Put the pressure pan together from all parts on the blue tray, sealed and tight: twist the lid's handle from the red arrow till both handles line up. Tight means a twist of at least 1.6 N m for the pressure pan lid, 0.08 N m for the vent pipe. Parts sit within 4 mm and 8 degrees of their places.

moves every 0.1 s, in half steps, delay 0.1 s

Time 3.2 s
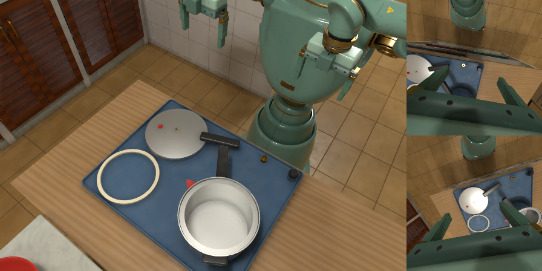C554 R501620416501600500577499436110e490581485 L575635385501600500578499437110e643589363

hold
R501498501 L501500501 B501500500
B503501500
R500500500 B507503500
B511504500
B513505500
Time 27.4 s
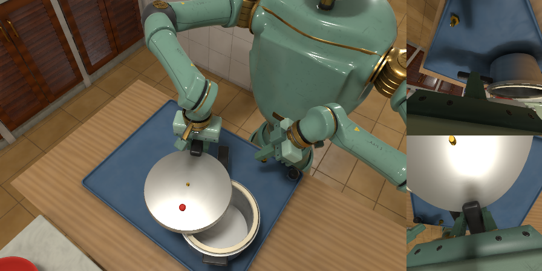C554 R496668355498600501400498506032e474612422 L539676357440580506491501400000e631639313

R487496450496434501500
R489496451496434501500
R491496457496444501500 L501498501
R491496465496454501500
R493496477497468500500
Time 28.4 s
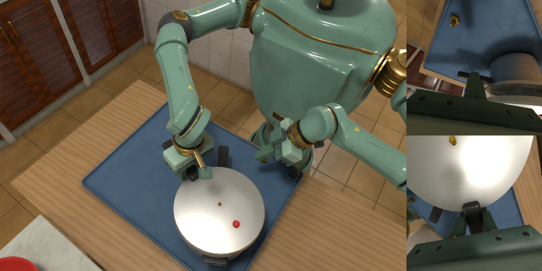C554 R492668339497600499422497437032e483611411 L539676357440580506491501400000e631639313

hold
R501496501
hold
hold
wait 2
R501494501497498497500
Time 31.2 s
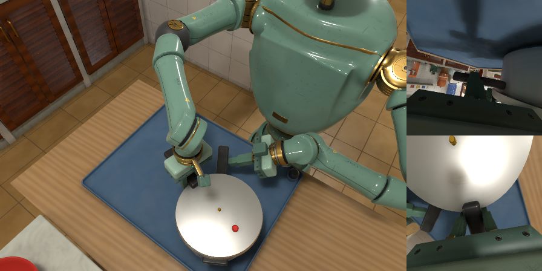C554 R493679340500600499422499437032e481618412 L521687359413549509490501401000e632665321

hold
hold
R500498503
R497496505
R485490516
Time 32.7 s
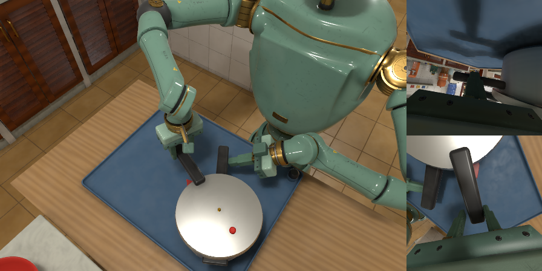C554 R489675361499600499411499455040e467614431 L521687359413549509490501401000e632665321

R551498521500530500500
R553498517500530500500
R553498514501532499500
R556498512501532499500
R556498509500530500500
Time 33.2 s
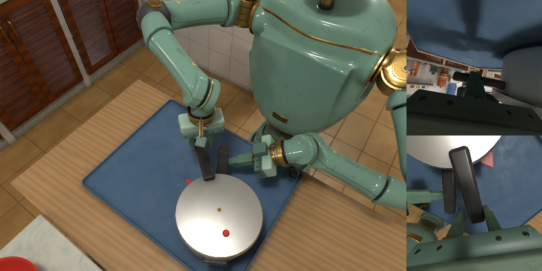C554 R502675366499600500401499484040e468615429 L521687359413549509490501401000e632665321

R555496507500530500500
R554496503500530500500e513516475
R547498501501526499500e511512479
R538498501501520499500e512506481
R533498500500514500500
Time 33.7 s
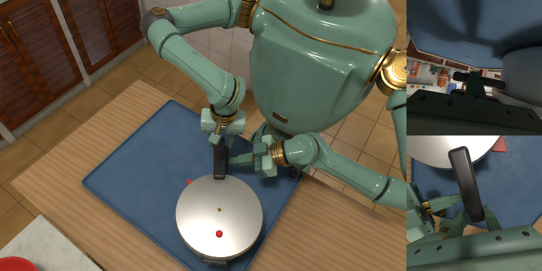C554 R515675367499600501401499510040e471617423 L521687359413549509490501401000e633664321

R528498499499512499500
R523498498499512499500
R521498497500508500500
R519498497501504499500
hold
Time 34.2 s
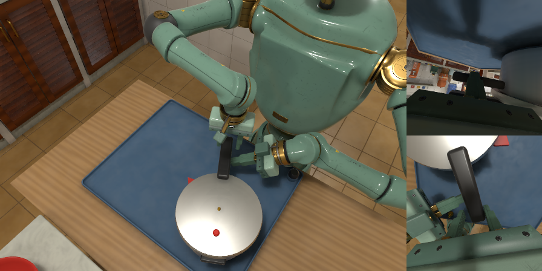C554 R519675367498600501402498520043e473618421 L523687359414549510490501401000e634664321

R512498495499500496507
hold
hold
hold
hold
R501498499499492499515
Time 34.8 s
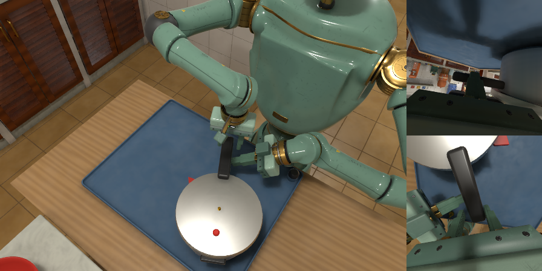C554 R520675367498600501402498521043e473618421 L523686359414550510490501401000e634664321

R492498500499486499503
R480498502500488497500
R483498502500490497500
R489500499499494499500
hold
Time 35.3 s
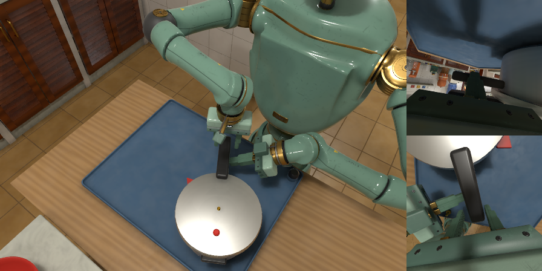C554 R517675367499600501401499512046e472617423 L521686359413549510490501401000e633664321

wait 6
R499500501
hold
hold
hold
R500490500 L506494500
R500478500 L517488501499498499500
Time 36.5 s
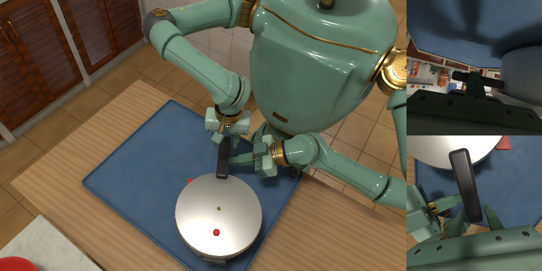C554 R516675367500600500401500512046e471617424 L521686359413549509490501401000e633664321

R499456501 L534482502500490492500
R497438505 L547480504501478480514
R488432516 L549488510505462466511e450472483
R476434527 L546500515507448454512e399458480
R459442544 L544508519511438447500e363450491
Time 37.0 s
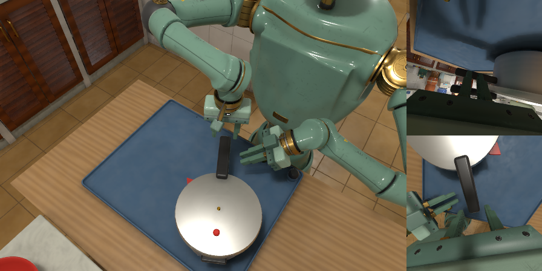C554 R515661369499600500401499512046e471608428 L532683361424564494512504401016e625658318

R447454564 L550510525517430441509e353426500
R438470577 L552514531525428440500e369402507
R432478585 L550518535533426444500e403404512
R434484586 L547524538538428450500e441434509
R438484577 L545528538542434457500e476472506
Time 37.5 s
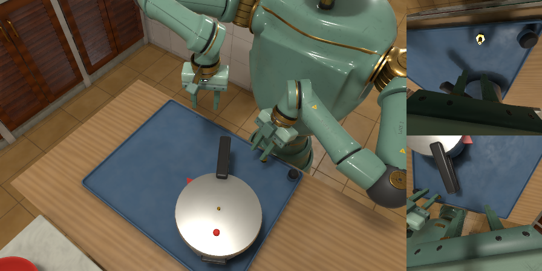C554 R499651388500600499401500512046e462605453 L545687369476595480571503429030e597639319

R451488560 L535524533537446469500e499502501
R468490539 L523516523527464482500
R483494520 L512508513515480489500
hold
L501500501
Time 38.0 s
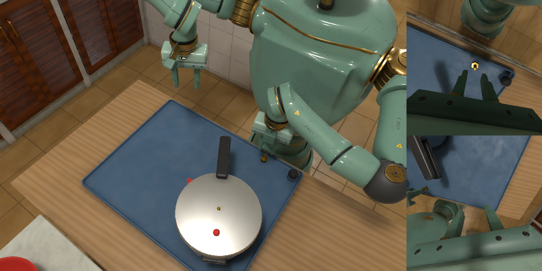C554 R489648399500600500401500512046e460605465 L551691375500600500591500460030e597639319

hold
hold
hold
hold
L503514500
L503530500
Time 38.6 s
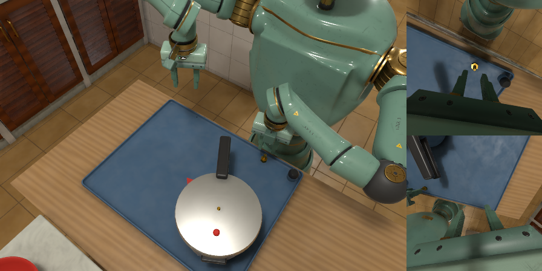C554 R489648399500600500401500512046e461605465 L551693375500600500591499459030e597640319

L503546500
L503554500e512552508
L501540501
L501522501
L501510501
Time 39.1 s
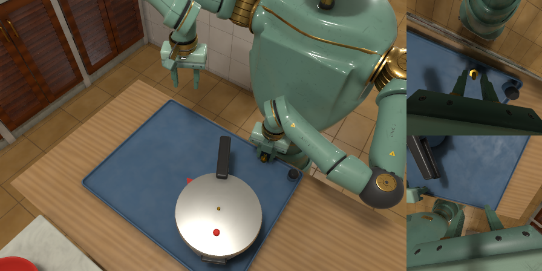C554 R489648399500600500401500512046e461605465 L552704375501600500591499459030e599650321

hold
hold
L501498501501500499470
hold
hold
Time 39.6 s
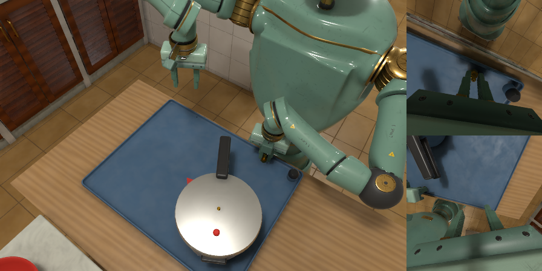C554 R489648399500600500401500512046e461605465 L552704375501600500591499459008e599650321

hold
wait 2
L500490500
L500476500
L500458500
L501446501
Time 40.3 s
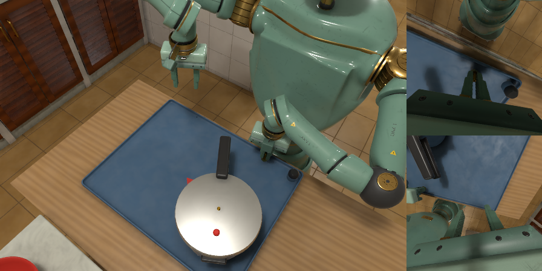C554 R489648399500600500401500512046e461605465 L552699375501600500591499459008e598646320

L501452501500500500500
L501468501
L501486501
L501496501
hold
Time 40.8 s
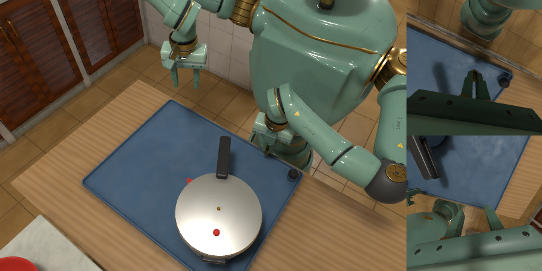C554 R489648399500600500401500512046e461605465 L552692375501600500591499459008e597639319

hold
L495490491500494500500e503500497
L485478481500490500500
L474460465501482501500
L463444447499472501500
L457434434500466500500
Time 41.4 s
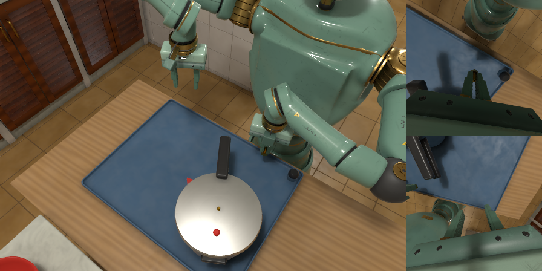C554 R489648399500600500401500512046e461605465 L546684367501600500596500473008e599633318

L453428427500462500500e506448497
L450426424500460500500
L451430421499460501500e498434507
L445434418499460501500e492434512
L442440415499458501500
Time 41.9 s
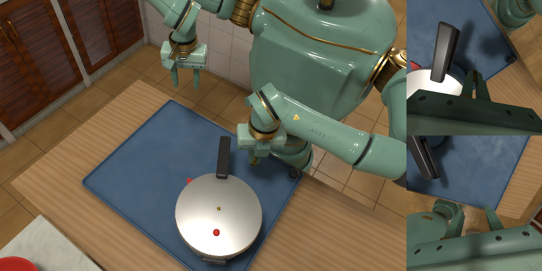C554 R489648399499600500401499512046e461605465 L530663344501600501599499514008e599616319

L438458410499454501500
L436474407499454501500
L441486410499454501500
L448496418497458503500
L461508438496468501500
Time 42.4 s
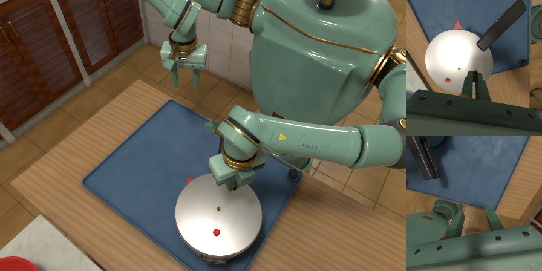C554 R489648399500600500401499512046e461605465 L516658322500600502587499550008e588611326

L474516462497480500500
L487516482499490501500
L496514496
hold
L501504501
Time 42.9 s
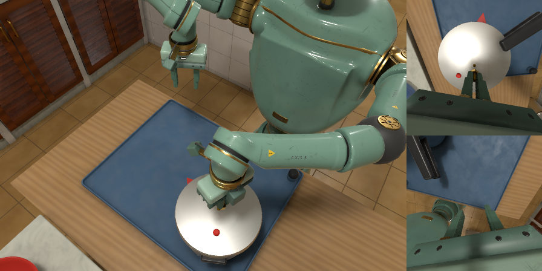C554 R489648399500600500401500512046e461605465 L512661317499600501581500558008e584614328

hold
hold
L501500501
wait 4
L495508507499500499500
L491516511
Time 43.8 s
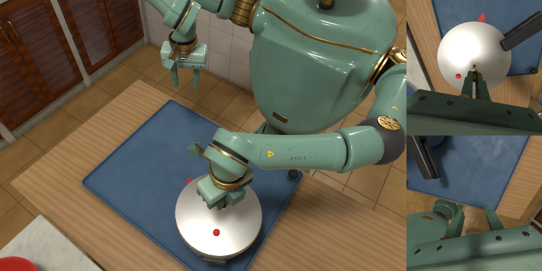C554 R489648399500600500401500512046e461605465 L512661317499600501581500558008e583614328

L492522509
L497522505
L501520501501500499500
L501512499
L501508499
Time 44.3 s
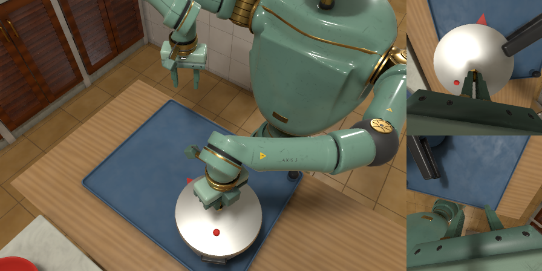C554 R489648399500600500401500512046e461605465 L510667319501600501581499558008e582617329

L501506501
hold
L501504501500508500500
L501504501500548500500
L501504501500590500500
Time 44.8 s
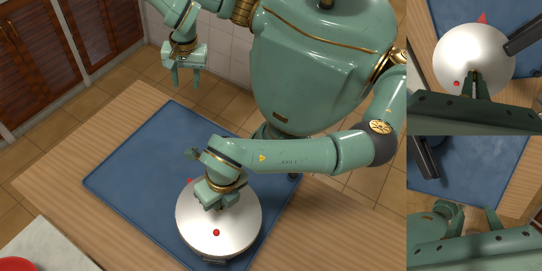C554 R489648399500600500401500512046e461605465 L510668319500600501585499552008e582618328

L501504501500610500500
L501504501501614499500
L501506501501614499500
L501506501501614499500
L501506501501616499500e494534503
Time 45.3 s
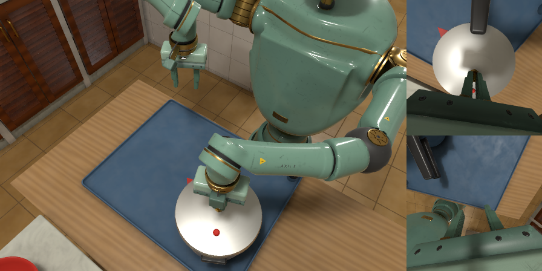C554 R489648399500600500401500512046e461605465 L511668318501600500584499445008e581624328

L501506499501614499500
L500506500501614499500
L500506500500614500500
L500506500500614500500
L501506499501614499500
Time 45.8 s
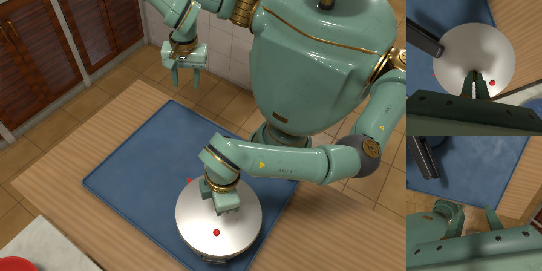C554 R489648399500600500401500512046e461605465 L511668318501600499503499400008e579631329

L500504500501614499500
L500504500500614500500
L500504500501614501500
L500504500500614500500e500510503
L500504500500614500500
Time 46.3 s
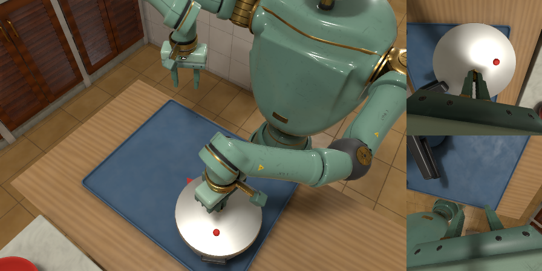C554 R489648399500600500401500512046e461605465 L510668317500600499414500449008e578635331

L500506500501616499500e499504501
L500506500501616499500e501500499
L500506500500614500500
L500506500500614500500e499506501
L500504500501614499500e501498499
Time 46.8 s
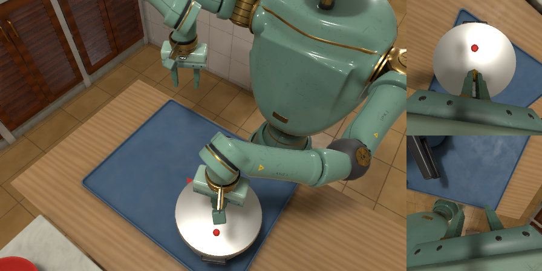C554 R489648399500600500401500512046e461605465 L510668318499600499414500551008e578636331

L500504500501614499500e501500499
L500504500501614499500e501504501
L501504501500614500500e500504500
L501504501500606500500
L501504501500566500500
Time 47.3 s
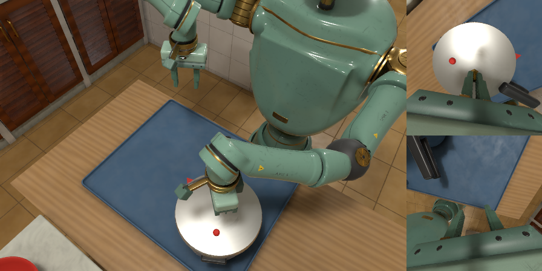C554 R489648399500600500401500512046e461605465 L510668318500600500502500600008e578636331

L501504501500526500500
hold
hold
L501504501501500499522
hold
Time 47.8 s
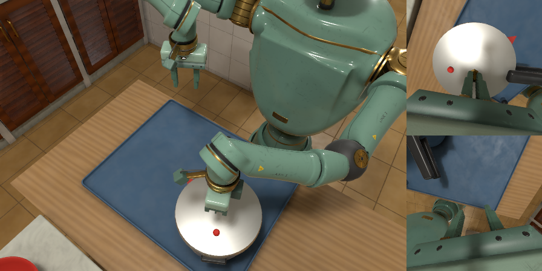C554 R489648399500600500401500512046e460605465 L510668319500600500522500598008e577637331

L501504501500500500500
hold
L500498500500492500500
L500500500500454500500
L500502500500412500500
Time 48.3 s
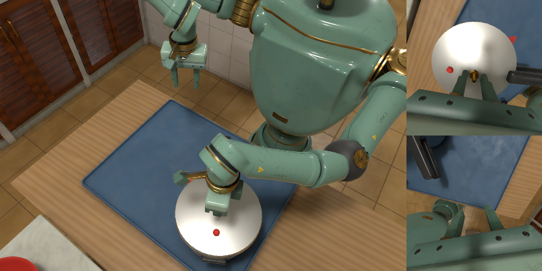C554 R489648399500600500401500512046e461605465 L510669318500600501507499600030e578637331

L501504501499394501500
L501506501499392501500
L501504501500390500500
L501502501500390500500
L500502500500390500500
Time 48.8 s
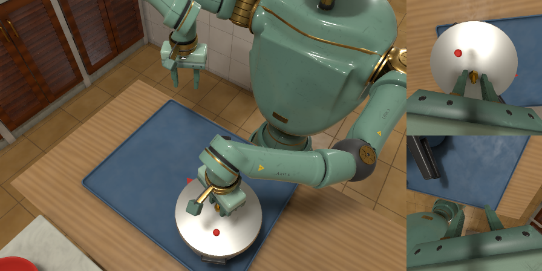C554 R489648399500600500401500512046e461605465 L510670318500600500425500566030e580632329

L500504500500392500500
L501504501500390500500
L503504500500390500500
L503500500500390500500
L501498501500392500500
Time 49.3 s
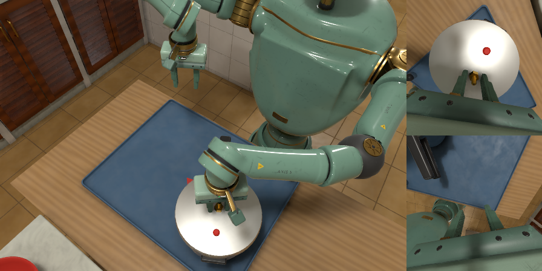C554 R489648399500600500401500512046e461605465 L510672318500600499405500469030e581627328

L501498501499390499500
L501498501499390499500
L501498501500390500500
L501498501500392500500e500472503
L501500501500392500500
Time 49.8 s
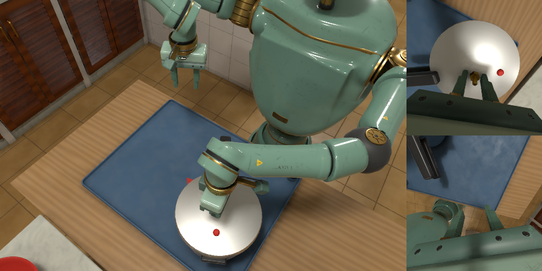C554 R489648399500600500401500512046e461605465 L511671318502600500488500401030e581620328

L500498500500390500500
L500498500500392500500
L501498499500392500500
L501498501499390501500
L501498501499390501500e503470506
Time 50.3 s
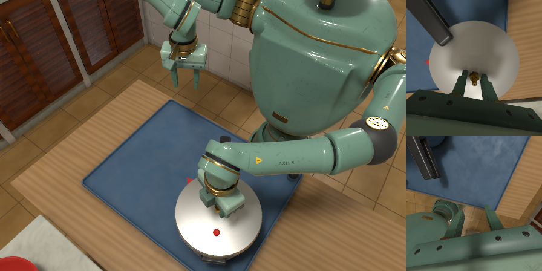C554 R489648399500600500401500512046e461605465 L511671318502600501573499431030e582614329

L501500501500392500500
L501498501500392500500
L500498500500390500500e498490504
L501500499499398499500
L500500500499436499500
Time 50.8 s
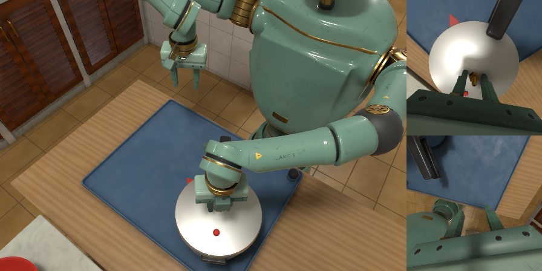C554 R489648399500600500401500512046e461605465 L511671319501600501596499527030e581609331

L501498501499478501485
hold
hold
hold
L500500500500508500500
